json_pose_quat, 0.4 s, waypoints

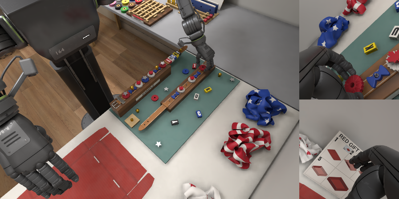R 571 -220 401, 0 0 -100, 100 0 0, 81, tips 13 -10 103, 18 89 104, 3 89 105, -11 90 102, -24 88 86. L 454 417 72, 0 0 -100, -100 -4 0, 29, tips 13 -18 104, 20 -59 105, 5 -60 105, -9 -35 47, -18 -35 43. Base. Camera 772 -135 723, -46 31 -83, 67 74 -9
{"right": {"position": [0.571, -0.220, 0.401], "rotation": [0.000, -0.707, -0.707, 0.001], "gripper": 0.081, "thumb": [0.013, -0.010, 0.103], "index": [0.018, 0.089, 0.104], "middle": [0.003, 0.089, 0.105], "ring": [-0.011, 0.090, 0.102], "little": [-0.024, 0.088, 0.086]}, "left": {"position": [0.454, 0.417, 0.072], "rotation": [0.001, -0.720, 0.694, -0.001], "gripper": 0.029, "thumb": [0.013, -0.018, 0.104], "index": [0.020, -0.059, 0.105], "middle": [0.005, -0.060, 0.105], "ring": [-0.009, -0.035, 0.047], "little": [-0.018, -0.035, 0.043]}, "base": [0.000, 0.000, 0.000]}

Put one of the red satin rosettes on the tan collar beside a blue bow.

{"right": {"position": [0.572, -0.220, 0.401]}, "left": {"position": [0.452, 0.419, 0.070], "rotation": [0.000, -0.721, 0.693, 0.000], "gripper": 0.014, "thumb": [0.014, -0.029, 0.102], "index": [0.019, -0.053, 0.104], "middle": [0.005, -0.055, 0.104], "ring": [-0.008, -0.035, 0.047]}}
